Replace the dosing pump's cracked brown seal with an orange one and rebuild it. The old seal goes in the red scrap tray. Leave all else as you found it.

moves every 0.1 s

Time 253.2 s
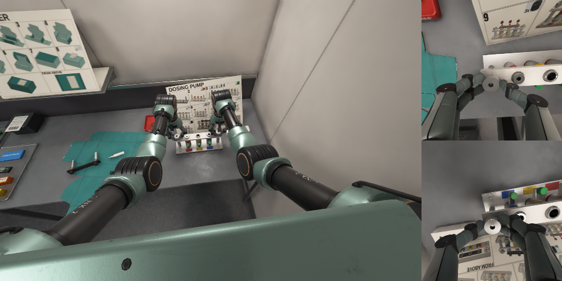C557 R509670374500600500400500501024t500479645i512519647m488521647e532602297 L454670367499600500600501498024t500521646i512479647m488481647e450601287 E493557

R501499499500518500500t500499500i500495500 L500499498500518500500t500501500i500499500m500502500
R501500498500533500500t500504499i500497499m500495499 L500499499500533500500t500495498i500504499m500502499
R501499499500546500500t500509498i500495498m500492498 L500499499500546500500t500490497i500507498m500505498
R501499499500552500500t500513496i500492497m500489497 L500499499500551500500t500491497
R501498499501552500500i500492497m500489496 L500499498500552500500t500491497i500506498m500505498
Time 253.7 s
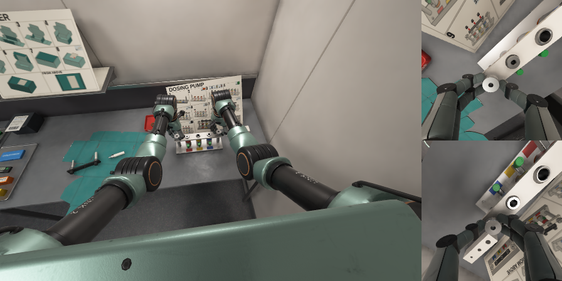C557 R509670374500600500428500569020t500481645i512517646m488521647e532602297 L454670366499600500572501431021t500520645i512480646m488482646e450601287 E493557

R501498499501553500500t500511496i500491497m500488496 L500499498500553499500m500506498
R501498499500552500500 L500499498500552499500t500491497i500507498
R502498499500553500500 L500499498500553500500m500507498
R503498499500554500500 L500499497500553500500t500490497
R503498498501553500500 L500498497500552500500t500489496i500508497m500508497
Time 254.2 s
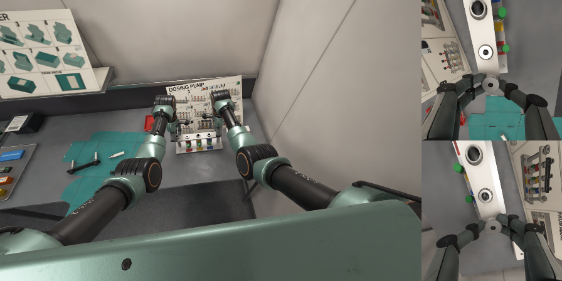C557 R508670374500600500518500598020t500481645i512516646m488521647e532602297 L453670366501600501482501402021t500519645i512480646m488482646e450602286 E493557

R503499497501553500500 L500499497500554500500
R503499497500553500500 L501499497500553500500i500509497
R503499497499553500500 L501498497500553500500
R503499496500552500500 L501498497500552500500
R503499496500548500500 L502498497500548500500
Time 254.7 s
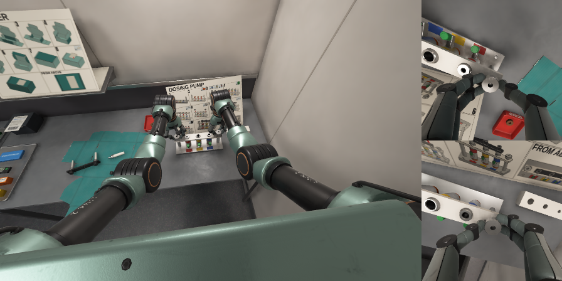C557 R509670374500600501592500539020t500481645i512516646m488520647e532602296 L453670366501600500408501461021t500519645i512480646m488482646e450602286 E493557

R502499495500531500500 L502498496500531500500
R502499495499511500500 L502498496500511500500
hold
hold
R501498497500500500500 L500498497500500500500
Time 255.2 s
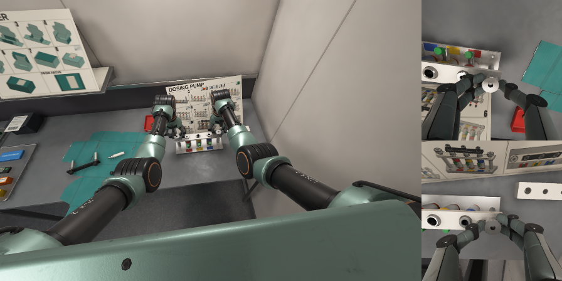C557 R509670374500600501598500522020t500481645i512516646m488520647e532601297 L453670366501600500402501479021t500519645i512480646m488482646e450602286 E493557

hold
hold
hold
R501498498500500500500 L500498498500500500500
hold
L500498497
